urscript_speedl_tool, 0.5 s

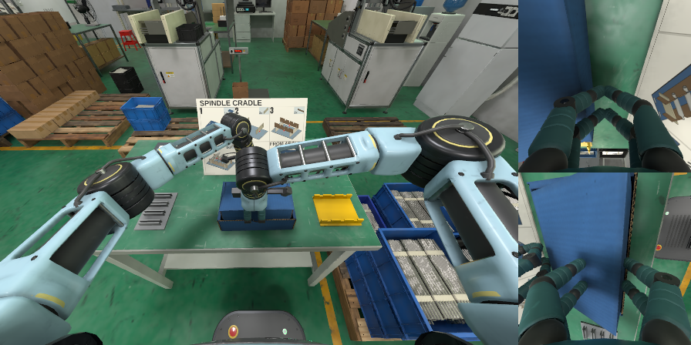R -13 448 279, -1 97 24, 2 24 -97, 49, tips 19 -33 130, 19 33 131, -19 32 131, -19 -34 131. L -9 482 429, 26 97 1, -2 0 100, 0, tips 18 5 131, 19 -6 131, -19 -5 130, -19 6 130. Base. Head 0 47. Camera 551, 0 73 68, 100 0 0

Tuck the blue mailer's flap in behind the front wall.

speedl(in_tool([0.001, 0.015, 0.011, -0.38, -0.01, 0.00]), a=5) # right
rq_move(154) # right
set_thumb([0.000, -0.006, 0.000]) # right
set_index([0.000, 0.007, 0.000]) # right
set_middle([0.000, 0.007, 0.000]) # right
set_ring([0.000, -0.009, 0.001]) # right
speedl(in_tool([0.000, 0.000, 0.000, 0.00, 0.00, 0.00]), a=5) # left
rq_move(255) # left
set_thumb([0.000, 0.000, 0.000]) # left
set_index([0.000, 0.000, 0.000]) # left
set_middle([0.000, 0.000, 0.000]) # left
set_ring([0.000, 0.000, 0.000]) # left
set_base([0.000, 0.000, 0.000])
set_head([0.00, 0.00])
